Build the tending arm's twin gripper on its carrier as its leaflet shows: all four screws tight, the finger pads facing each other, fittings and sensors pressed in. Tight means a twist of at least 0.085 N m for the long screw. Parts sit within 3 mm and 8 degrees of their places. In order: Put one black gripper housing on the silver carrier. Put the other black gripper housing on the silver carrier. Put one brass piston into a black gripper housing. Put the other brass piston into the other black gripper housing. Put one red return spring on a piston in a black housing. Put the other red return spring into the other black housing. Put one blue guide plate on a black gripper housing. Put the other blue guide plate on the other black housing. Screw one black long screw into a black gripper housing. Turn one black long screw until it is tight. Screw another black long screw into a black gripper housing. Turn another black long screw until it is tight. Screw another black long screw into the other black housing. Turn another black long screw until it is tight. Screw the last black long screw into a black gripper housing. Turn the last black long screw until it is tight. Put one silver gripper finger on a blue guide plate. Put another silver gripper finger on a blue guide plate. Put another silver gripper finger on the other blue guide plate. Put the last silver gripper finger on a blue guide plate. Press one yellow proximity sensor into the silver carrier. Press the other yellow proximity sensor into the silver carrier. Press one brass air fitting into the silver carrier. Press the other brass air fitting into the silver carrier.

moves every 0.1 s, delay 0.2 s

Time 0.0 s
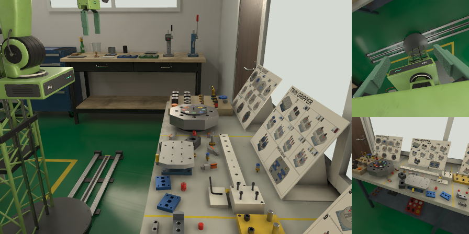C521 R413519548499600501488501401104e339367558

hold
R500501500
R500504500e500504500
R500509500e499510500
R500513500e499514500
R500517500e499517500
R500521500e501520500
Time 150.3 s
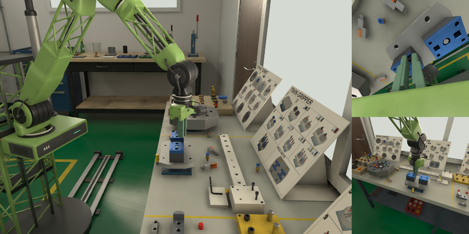C521 R507611479499600501442500419009e426472514

R500500502501541500500
R500500502500541500500
R500500502500541500500
R501500502501541499500
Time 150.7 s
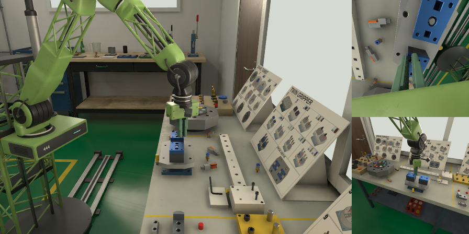C521 R507611478500600501403500474009e426472514

R501500502501540499500
R501500502500540500500
R501500502500541500500
R501500502500541500500
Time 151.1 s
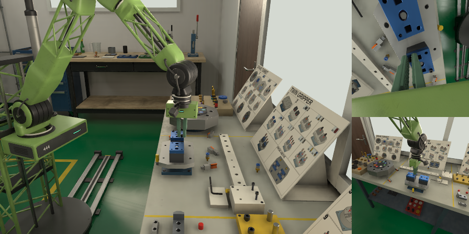C521 R506611478501600500406501535009e426472514

R501500502501541499500
R501500502501541499500
R501500502500541500500
R501500502500540500500
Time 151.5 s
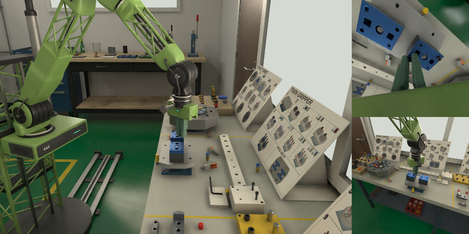C521 R505611478502600500438501578009e426472514

R501500502500540499500
R501500501501538500500
R501500501501524500500
hold
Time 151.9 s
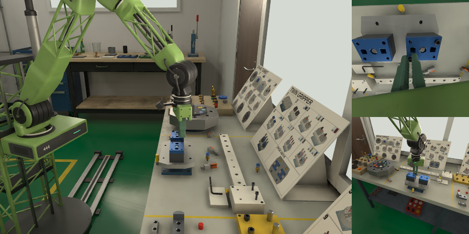C521 R504611479501600499500501600009e426472514

hold
hold
R500500500500500500500
hold
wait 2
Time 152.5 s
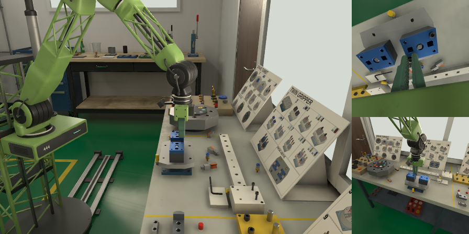C521 R504611479501600499508501600009e426472514

R501500501500483500514
R501499501500466500506
R501499500500459500500
R500499500500459500500
R500500500500459500500
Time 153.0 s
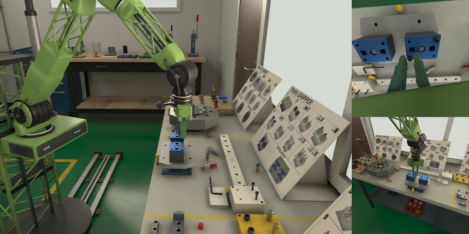C521 R505611479501600500459501591023e426472514

R499500500500459500500
R499500500500459500500
R500500500500459500500
R501500500500459500500
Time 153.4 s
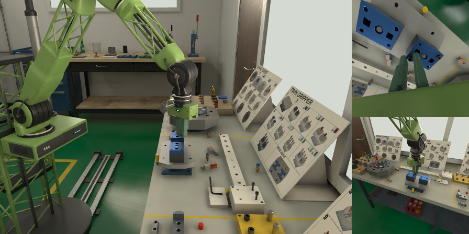C521 R505611478501600500413501550015e426472514

R501500500500460500500
R500500500500460500500
R500500500500459500500
R500500500500459500500
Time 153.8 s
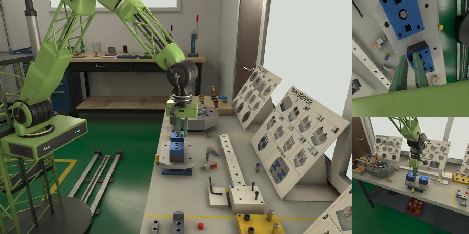C521 R507611478501600501400501498015e426472514

R500500500500459500500
R500500500500459500500
R500500500500459500500
R499500500500459500500
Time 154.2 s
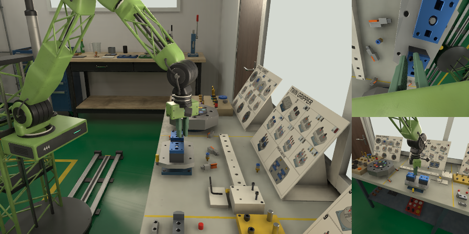C521 R507611479500600501421501439015e426472514

R499500500500460500500
R500500500500460500500
R501500500500459500500
R500500500500459500500
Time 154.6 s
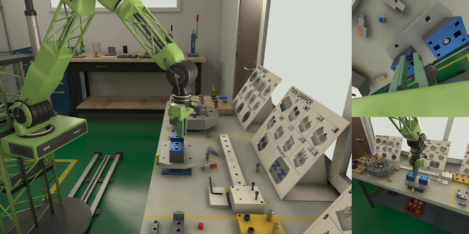C521 R507611480500600501479501402015e426472514

R500500500500459500500
R500500500500459500500
R500501500500459500500
R500500499499459500500
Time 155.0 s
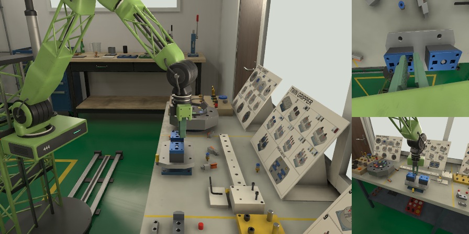C521 R507611481499600501533501406015e426472514

R500500499499459500500
R500500500500460500500
R500500500500460500500
R500500500500459500500
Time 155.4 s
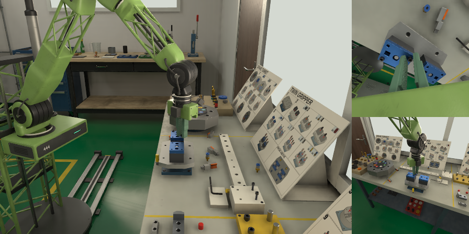C521 R506611481499600500586501449015e426472514

R500500501500459500500
R500500500500460500500
R500500500500461500500
R500500500500461500500
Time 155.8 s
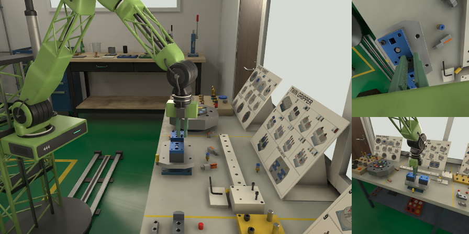C521 R505611481499600499600501502015e426472514

R500500500500461500500
R500500500500461500500
R500500500500462500500
R500500500500473500500
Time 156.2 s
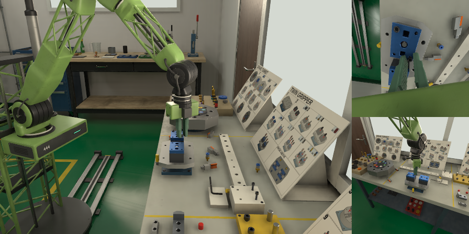C521 R505611481500600499582501558015e426472514

R500500500500489500500
hold
hold
R500500500500518500485
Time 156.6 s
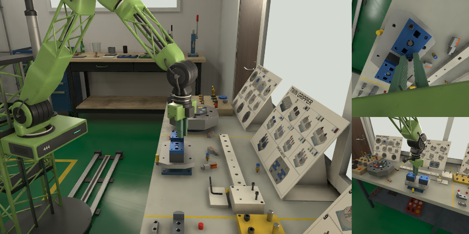C521 R504611480500600499565501576015e426472514

R499501499500535500500
R499501500500540500500
R500501500500539500500
R500500500500540500500
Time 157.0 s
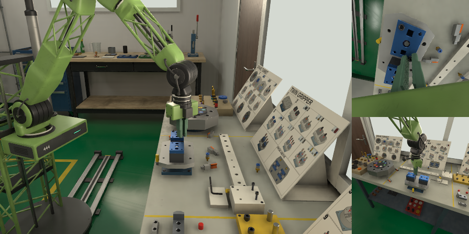C521 R505611481500600499590501543009e426472514

R500500500500541500500
R500500500500541500500
R500500500500540500500
R500500501500540500500
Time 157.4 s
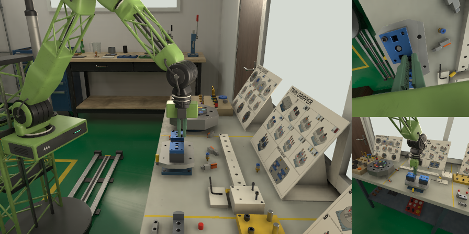C521 R505611481499600499598501483008e426472514

R500500501500540500500
R500500501500540500500
R500501500500540500500
R500500500500540500500
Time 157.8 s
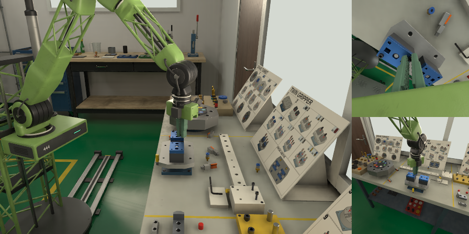C521 R506611481499600500570501429008e426472514

R500500500500541500500
R500500500500541500500
R500501500500540500500
R500500501500541500500
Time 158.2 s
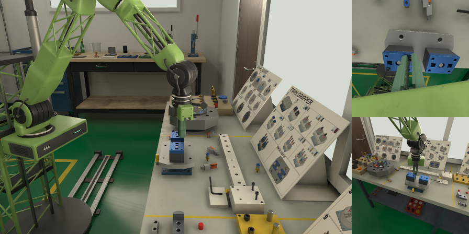C521 R507611480499600501508501400008e426472514

R500500501500541500500
R500500500500541500500
R500500500500541500500
R500500500500541500500
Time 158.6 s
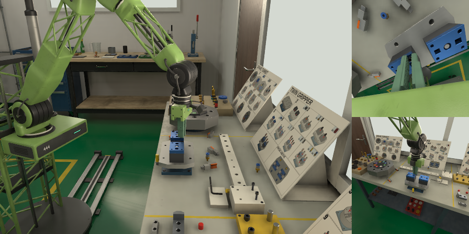C521 R507611479500600501448501415008e426472514

R500500500500540500500
R501500500500540500500
R501500500500541500500
R500500500500541500500
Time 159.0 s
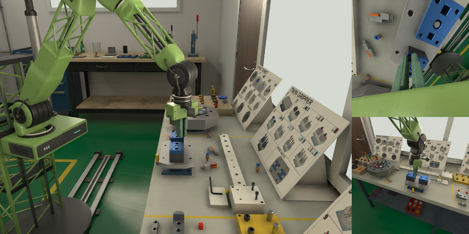C521 R507611479500600501408501461008e426472514

R500500499500541500500
R500500499500541500500
R500500499500541500500
R500500499500541500500
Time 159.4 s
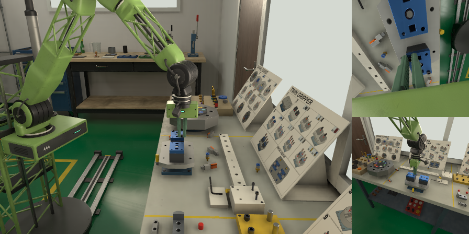C521 R506612478501600501401501515008e426472514

R500500500500541500500
R500500499500540500500
R500500499500540500500
R500500499500541500500
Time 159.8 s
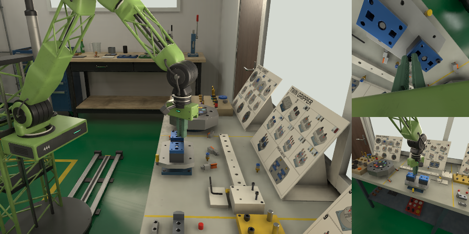C521 R505612478501600500429501570008e426472513

R500500499500541500500
R500500499500541500500
R500500499500540500500
R500500499500527500500
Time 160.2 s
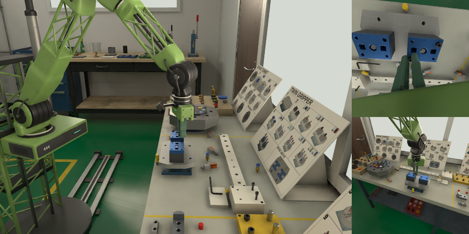C521 R504612479501600500492500600008e426472513

hold
hold
R500499499499482500514
R499499500499465501507
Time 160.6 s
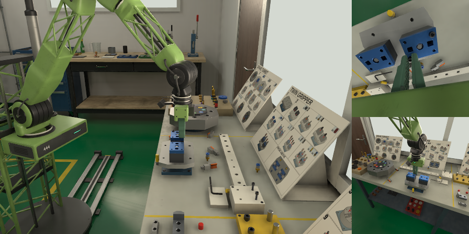C521 R504612479501600499505501600009e426472513

R499500500500459501500
R500500500500459500500
R500500500500459500500
R500500501500459500500
